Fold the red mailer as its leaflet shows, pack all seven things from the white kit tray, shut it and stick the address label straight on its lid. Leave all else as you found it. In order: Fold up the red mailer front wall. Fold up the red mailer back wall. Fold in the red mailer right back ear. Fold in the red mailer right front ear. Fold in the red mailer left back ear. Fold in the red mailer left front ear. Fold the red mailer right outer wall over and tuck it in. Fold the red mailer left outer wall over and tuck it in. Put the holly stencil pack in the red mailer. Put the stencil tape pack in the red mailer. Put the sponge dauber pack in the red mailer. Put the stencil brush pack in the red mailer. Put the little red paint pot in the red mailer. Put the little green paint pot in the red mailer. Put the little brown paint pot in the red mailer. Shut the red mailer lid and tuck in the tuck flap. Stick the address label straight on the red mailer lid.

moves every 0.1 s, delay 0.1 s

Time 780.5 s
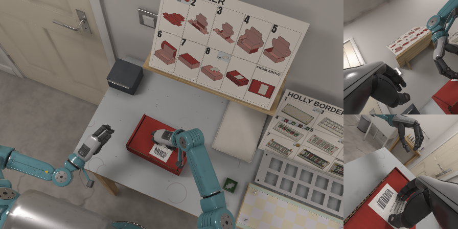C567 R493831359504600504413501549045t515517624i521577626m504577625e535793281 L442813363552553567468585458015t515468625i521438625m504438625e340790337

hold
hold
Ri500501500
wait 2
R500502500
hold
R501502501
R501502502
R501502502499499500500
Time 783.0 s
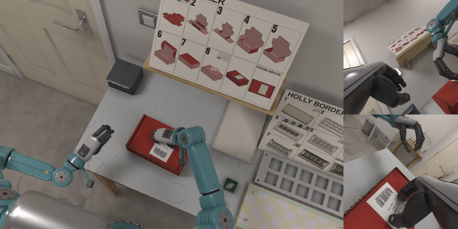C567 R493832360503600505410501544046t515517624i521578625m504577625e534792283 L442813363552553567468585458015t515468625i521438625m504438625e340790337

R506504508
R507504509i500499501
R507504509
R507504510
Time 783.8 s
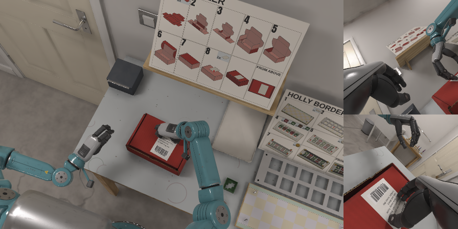C567 R497831366502600505410500544046t515516624i522578626m504577625e531789287 L442813363552553567468585458015t515468625i521438625m504438625e340790337

hold
hold
hold
R500505497
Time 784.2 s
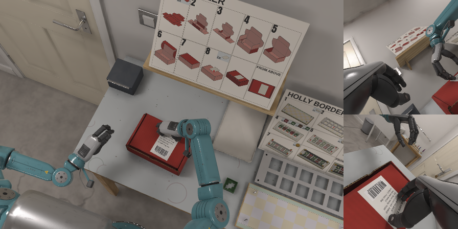C567 R498831368503600505410500544046t515516624i521577626m504577625e530788289 L442813363552553567468585458015t515468625i521438625m504438625e340790337

R498505494
R497505492
R496505491
R496505490t501500500i501500500
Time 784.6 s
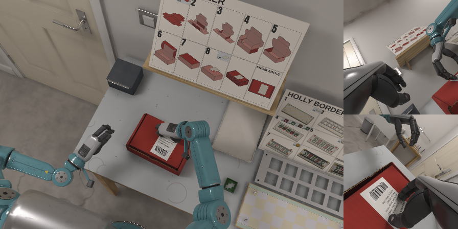C567 R497831366503600505411500545045t515516624i519577625m504577625e531789287 L442813363552553567468585458015t515468625i521438625m504438625e340790337

R496505490
R496505491i502500500
R496504492i502501500
R497504494i502501500
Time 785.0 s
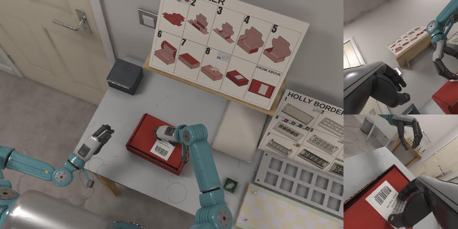C567 R495832363503600505411500545045t515516624i520576625m504577625e533791284 L442813363552553567468585458015t515468625i521438625m504438625e340790337

Ri502501500
R500504498i502502500
Ri502502501
hold
R500503499500499501500
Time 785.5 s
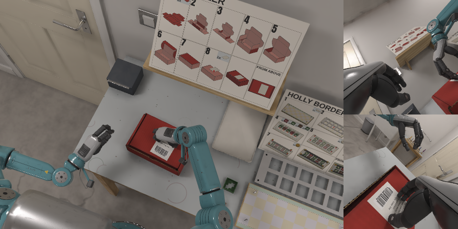C567 R495832362503600505411501545045t515517624i521577625m504577625e533792283 L442813363552553567468585458015t515468625i521438625m504438625e340790337

R501503498501499503500
R501503498502500505500
R501503499503500506500i499500500
R501503498502500505500
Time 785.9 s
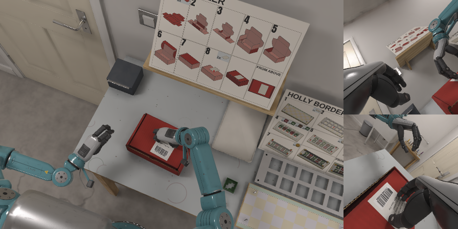C567 R495831362498600507411495545046t515516624i523578626m504577625e534793282 L442813363552553567468585458015t515468625i521438625m504438625e340790337

R500504497501500503500
R499505497
R498505496
R497505495
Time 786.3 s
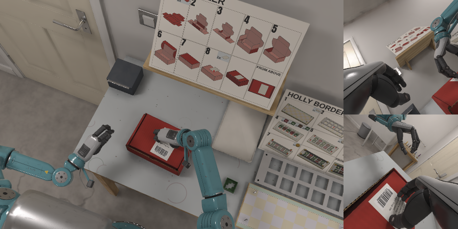C567 R494831361495599509411492544046t513517624i521578626m504577625e535794280 L442813363552553567468585458015t515468625i521438625m504438625e340790337

R497505495t504499501
R498505495t505499501
R498505495t506500501
R498505496t507500500
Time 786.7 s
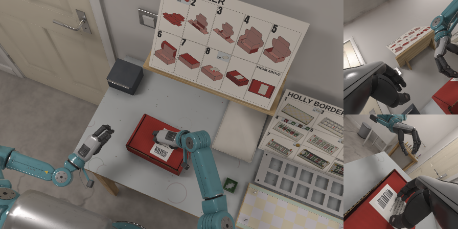C567 R494831360495599509411492544046t512516624i521578626m504577625e535795279 L442813363552553567468585458015t515468625i521438625m504438625e340790337

R499505497
Rt507500500
Rt507499501
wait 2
R499505497
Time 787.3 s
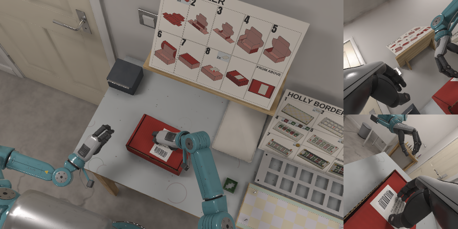C567 R493831359495599509411492544046t515517624i521578626m504577625e535795279 L442813363552553567468585458015t515468625i521438625m504438625e340790337

R499506496
R499506496
R498506495
R498506495
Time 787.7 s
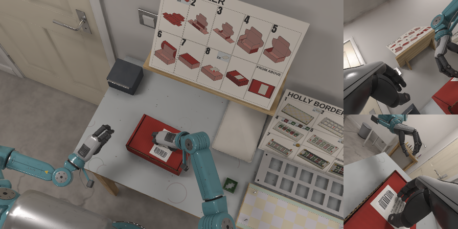C567 R493831358495599509411492544046t516517625i521578626m504577625e535795278 L442813363552553567468585458015t515468625i521438625m504438625e340790337

hold
R499506497
hold
Rt504498500
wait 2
R498506497498500499500
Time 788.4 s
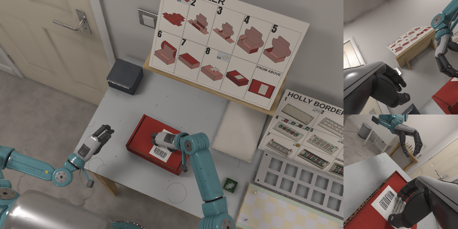C567 R492831358495599509411492544046t515517624i521578626m504577625e536795278 L442813363552553567468585458015t515468625i521438625m504438625e340790337

R497506496497500496500
R496506496497500495500
R496505496497500495500
R496505494
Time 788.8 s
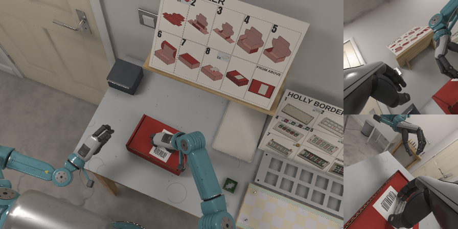C567 R492832357502600506410499544047t516516624i521578626m504577625e535795279 L442813363552553567468585458015t515468625i521438625m504438625e340790337

R496505492499500499500t501500500
R496505491t497501500
R496504491
R496504491t497501500i501500500
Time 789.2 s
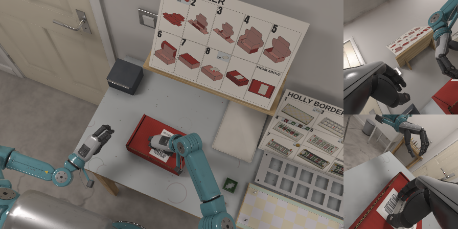C567 R490832354503600505410500544047t517515625i521577625m504577625e536795278 L442813363552553567468585458015t515468625i521438625m504438625e340790337

R496504492499500499500
R496504492
R496504492
Ri501501500
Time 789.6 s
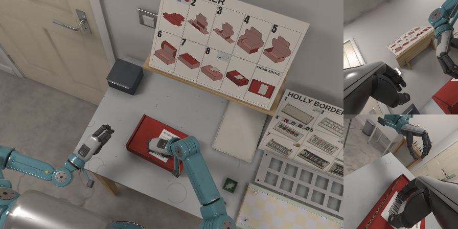C567 R488832351503600505411500545046t515516624i521576625m504577625e536796276 L442813363552553567468585458015t515468625i521438625m504438625e340790337

hold
hold
R500500498t500494500i501508500m500506500 Lt500506500i500495500m500494501
R500495498t500487500i501515500m500511500 Lt500511500i500489500m500489501
R499489499t500483499i501522499m500516500 Lt500516500i500484500m500484500
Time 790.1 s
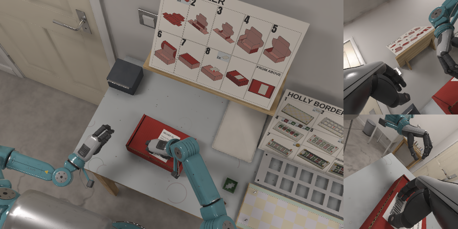C567 R488832350503600505410501545048t515515624i521578625m504579625e537796276 L442813363552553567468585458017t515469625i521437625m504437625e340790337

R500483499t500483500i500517500m500517500 Lt500518500i500483500m501483500
R503476495500502500500t500483499i499511500m500518500 Lt500518500i500482500m501482500
R508470491500505500500i499505500m500513500e514488496 Lt500518500i500482500m500483500
R512471488500507500500i499504499 Lt500518500i500482500m500483500
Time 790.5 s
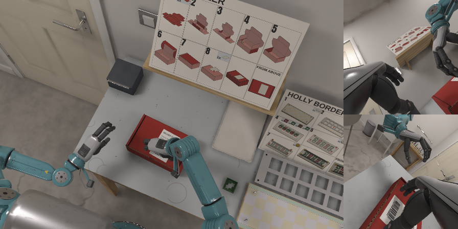C567 R488825349504600505411501545091t515494624i522601625m504599625e538794276 L442813363552553567468585458058t515489625i521416626m504416626e340790337

R514475487500507500500 Lt500517498i500487499m500483499
R515479486499508500500 Li500491498
R517482485499509500500i500501500 Li500495499
R520485483500510500500 Lm500498500
